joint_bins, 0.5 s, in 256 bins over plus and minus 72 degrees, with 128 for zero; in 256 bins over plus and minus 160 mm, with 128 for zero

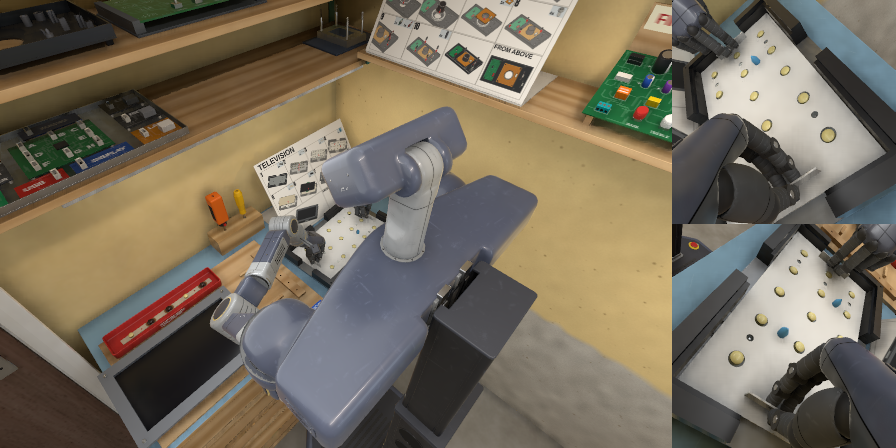R joints 59 67 -83 37 97 -90 -117, 465 -457 850, -2 -13 -99, -6 99 -13, 0, tips 16 40 124, 24 52 125, 6 53 125, -10 43 56, -22 42 50. L joints -9 53 -64 57 63 -62 -33, 444 -166 851, -3 12 -99, -5 99 12, 0, tips 15 -41 124, 23 -54 125, 5 -53 125, -10 -43 56, -22 -42 51. Torso joints 636. Base. Camera -152 334 1828, 49 -50 -72, -72 -70 -1

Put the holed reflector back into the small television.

128 128 128 127 128 128 128 1 128 128 128 128 128 128 128 128 128 128 128 128 128 128 128 128 127 128 127 128 129 128 0 128 128 128 128 128 128 128 128 128 128 128 128 128 128 128 128 128 128 128
